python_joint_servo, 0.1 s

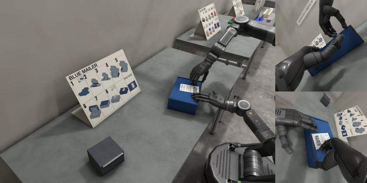R joints 96 35 -106 109 67 -47 32, 461 -46 874, 1 -9 -100, 62 78 -6, 43, tips 15 18 125, 21 74 125, 4 77 125, -12 76 121, -27 79 109. L joints -1 23 -46 120 -62 -52 72, 422 84 811, 73 -1 -68, -68 4 -73, 65, tips 116 -42 49, 24 -121 117, 4 -123 123, -12 -117 117, -31 -112 97. Torso joints 266. Base. Camera 428 1034 1550, 31 -74 -60, -92 -39 1
right.servo_j([1.684, 0.607, -1.856, 1.900, 1.166, -0.816, 0.552])
right.gripper.move(0.043)
right.move_thumb(0.015, 0.018, 0.125)
right.move_index(0.021, 0.074, 0.125)
right.move_middle(0.004, 0.077, 0.125)
right.move_ring(-0.012, 0.076, 0.121)
right.move_little(-0.027, 0.079, 0.109)
left.servo_j([-0.013, 0.405, -0.807, 2.092, -1.074, -0.911, 1.249])
left.gripper.move(0.065)
left.move_thumb(0.116, -0.042, 0.049)
left.move_index(0.024, -0.121, 0.117)
left.move_middle(0.004, -0.123, 0.123)
left.move_ring(-0.012, -0.117, 0.117)
left.move_little(-0.031, -0.112, 0.097)
torso.move(0.266)
base.move(0.000, 0.000, 0.000)

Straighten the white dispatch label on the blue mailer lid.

right.servo_j([1.676, 0.589, -1.858, 1.891, 1.167, -0.816, 0.554])
right.gripper.move(0.049)
right.move_thumb(0.014, 0.017, 0.124)
right.move_index(0.023, 0.087, 0.126)
right.move_little(-0.028, 0.079, 0.109)
left.servo_j([-0.009, 0.404, -0.806, 2.085, -1.040, -0.915, 1.235])
left.gripper.move(0.050)
left.move_index(0.022, -0.116, 0.119)
left.move_middle(0.006, -0.116, 0.124)
left.move_ring(-0.012, -0.106, 0.121)
left.move_little(-0.031, -0.111, 0.097)
